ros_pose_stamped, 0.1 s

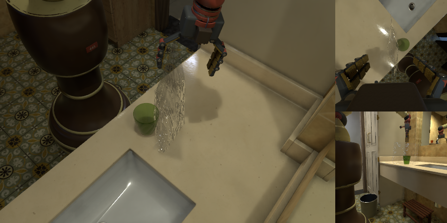R 733 -49 1070, -11 -13 -99, -68 -71 17, 132. Camera 1045 -508 1623, -37 46 -81, 75 66 3
pose: {position: {x: 0.7328, y: -0.0492, z: 1.0701}, orientation: {x: 0.924, y: -0.373, z: -0.028, w: 0.082}}
gripper: {position: 0.1318}

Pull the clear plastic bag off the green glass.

pose: {position: {x: 0.7244, y: -0.0586, z: 1.0418}, orientation: {x: 0.924, y: -0.373, z: -0.028, w: 0.078}}
